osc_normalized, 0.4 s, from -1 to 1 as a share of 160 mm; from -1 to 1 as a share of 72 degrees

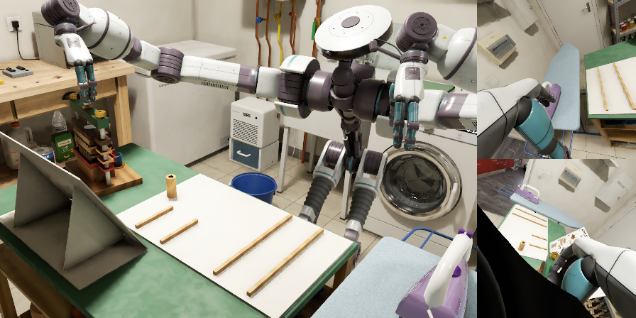R 744 -609 292, 0 0 -100, 53 85 1, 47, tips 22 24 153, 34 91 155, 9 91 155. L 516 252 285, 0 0 -100, -94 -34 0, 119, tips 21 14 152, 30 -130 154, 6 -130 154. Camera 1583 394 684, -78 -44 -44, -50 87 3

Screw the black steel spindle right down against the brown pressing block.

[0.006, 0.013, 0.001, -0.001, 0.002, -0.502, 0.48, 0.004, 0.043, -0.010, -0.006, -0.024, -0.005, -0.003, -0.014, -0.011, 0.000, 0.001, 0.000, 0.000, 0.000, 0.000, -1.00, 0.000, 0.000, 0.000, 0.000, 0.000, 0.000, 0.000, 0.000, 0.000]
